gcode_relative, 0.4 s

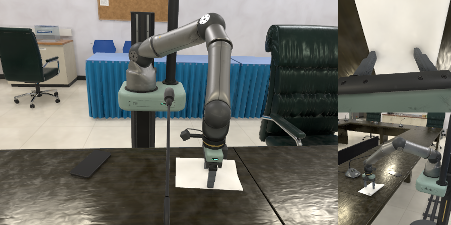R 539 248 767, -9 1 -100, -99 8 9, 78. Camera 1160 68 1239, -92 6 -38, 5 100 4

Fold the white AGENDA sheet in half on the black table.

G91 G1 X-18.4 Y1.7 Z2.1 A-0.3 B-0.3 C0.0 S110.0
